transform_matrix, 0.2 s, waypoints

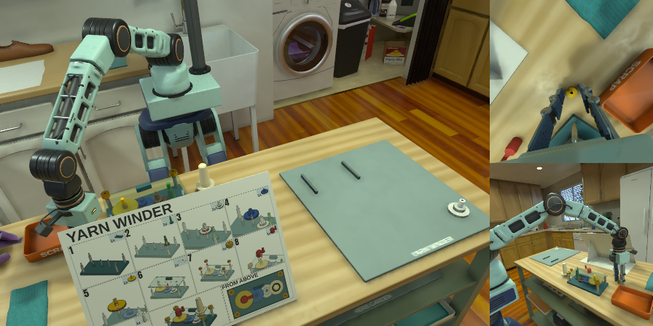R 572 -342 24, 0 0 -100, -53 -85 0, 37. Base. Camera 1272 -154 740, -75 25 -61, 36 93 -6
matrix: 0.848 -0.530 0.002 0.572 -0.530 -0.848 -0.001 -0.342 0.002 0.000 -1.000 0.024; gripper: 0.037
base: 0.000 0.000 0.000

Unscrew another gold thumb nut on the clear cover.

matrix: 0.554 -0.833 0.002 0.568 -0.833 -0.554 -0.002 -0.338 0.003 0.000 -1.000 0.079
base: -0.001 -0.001 0.001
